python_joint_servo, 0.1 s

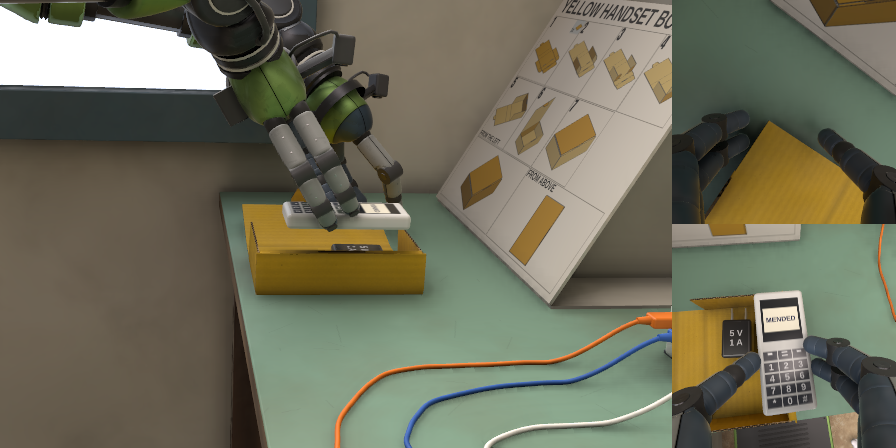R joints -34 -16 107 18 -50 107, 426 -19 85, 50 -10 -86, -4 -100 9, 39, tips 0 -29 145, 12 25 146, -12 30 147. L joints 7 -10 91 47 -51 82, 512 215 27, 41 9 -91, 46 -88 12, 60, tips 0 39 146, 12 -38 147, -12 -38 146. Torso joints 743. Base. Camera 281 -893 293, 16 95 -25, 99 -16 4
right.servo_j([-0.586, -0.277, 1.869, 0.321, -0.878, 1.868])
right.gripper.move(0.039)
right.move_thumb(0.000, -0.029, 0.145)
right.move_index(0.012, 0.025, 0.146)
right.move_middle(-0.012, 0.030, 0.147)
left.servo_j([0.120, -0.167, 1.589, 0.823, -0.885, 1.434])
left.gripper.move(0.060)
left.move_thumb(0.000, 0.039, 0.146)
left.move_index(0.012, -0.038, 0.147)
left.move_middle(-0.012, -0.038, 0.146)
torso.move(0.743)
base.move(0.000, 0.000, 0.000)

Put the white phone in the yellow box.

right.servo_j([-0.759, -0.193, 1.782, 0.157, -0.830, 2.112])
right.gripper.move(0.025)
right.move_thumb(0.000, -0.017, 0.142)
right.move_index(0.012, 0.018, 0.144)
right.move_middle(-0.012, 0.017, 0.144)
left.servo_j([0.120, -0.167, 1.589, 0.824, -0.886, 1.433])
left.move_middle(-0.012, -0.038, 0.147)
